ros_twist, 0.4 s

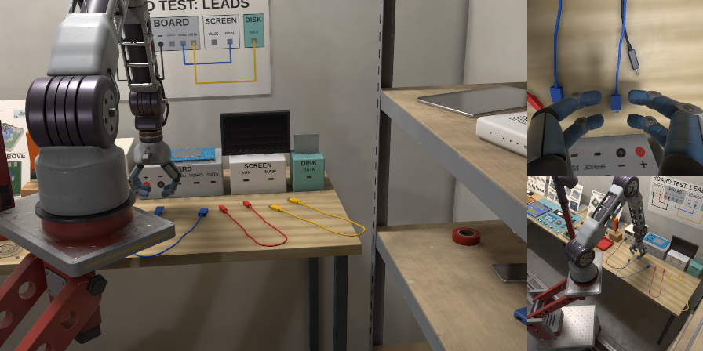R 592 313 861, 0 0 -100, -69 72 0, 32, tips 18 -24 131, 18 24 130, -18 24 130, -18 -24 131. Base. Camera -303 -957 1437, 68 66 -33, 69 -72 -3

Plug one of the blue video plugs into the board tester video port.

twist: {linear: {x: -0.001, y: 0.004, z: -0.040}, angular: {x: 0.00, y: 0.00, z: -0.04}}
gripper: {position: 0.032}
thumb: {thumb_x: 0.000, thumb_y: 0.000, thumb_z: 0.000}
index: {index_x: 0.000, index_y: 0.000, index_z: 0.000}
middle: {middle_x: 0.000, middle_y: 0.000, middle_z: 0.000}
ring: {ring_x: 0.000, ring_y: 0.000, ring_z: 0.000}
cmd_vel: {linear: {x: 0.000, y: 0.000}, angular: {z: 0.000}}
